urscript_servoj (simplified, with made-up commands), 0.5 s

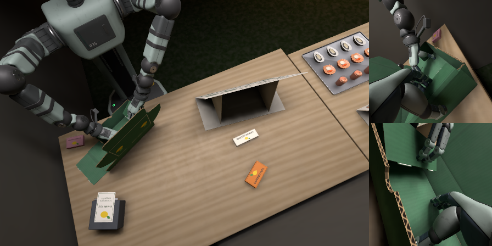R joints 122 19 -2 114 -25 14 -60, 472 -181 793, 2 3 -100, 77 64 4, 81, tips 13 -10 102, 18 89 104, 3 89 105, -10 91 102. L joints 116 13 41 110 5 1 -71, 433 -34 845, 2 -3 -100, -28 96 -4, 57, tips 13 -9 105, 17 -77 105, 3 -79 104, -11 -75 102. Torso joints 684. Base. Camera 928 -10 1732, -33 15 -93, 54 84 -6
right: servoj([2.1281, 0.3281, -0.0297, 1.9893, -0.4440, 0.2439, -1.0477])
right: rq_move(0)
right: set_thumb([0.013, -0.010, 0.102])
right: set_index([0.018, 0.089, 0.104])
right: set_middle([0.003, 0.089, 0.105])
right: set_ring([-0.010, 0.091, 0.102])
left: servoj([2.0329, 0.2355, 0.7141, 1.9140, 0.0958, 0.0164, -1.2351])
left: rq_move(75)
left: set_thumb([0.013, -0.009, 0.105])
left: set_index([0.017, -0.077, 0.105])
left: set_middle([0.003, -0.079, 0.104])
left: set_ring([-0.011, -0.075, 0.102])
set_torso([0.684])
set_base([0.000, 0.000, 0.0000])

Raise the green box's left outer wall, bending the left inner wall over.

right: servoj([2.1020, 0.3438, -0.0286, 1.9808, -0.4667, 0.2582, -1.0742])
right: rq_move(26)
right: set_thumb([0.012, -0.005, 0.103])
right: set_index([0.018, 0.088, 0.104])
right: set_middle([0.004, 0.090, 0.105])
left: servoj([2.0338, 0.2335, 0.7161, 1.9110, 0.0983, 0.0129, -1.2325])
left: rq_move(91)
left: set_thumb([0.013, -0.008, 0.105])
left: set_index([0.017, -0.072, 0.105])
left: set_middle([0.003, -0.075, 0.105])
left: set_ring([-0.010, -0.073, 0.102])
set_torso([0.683])
set_base([0.000, 0.000, 0.0002])
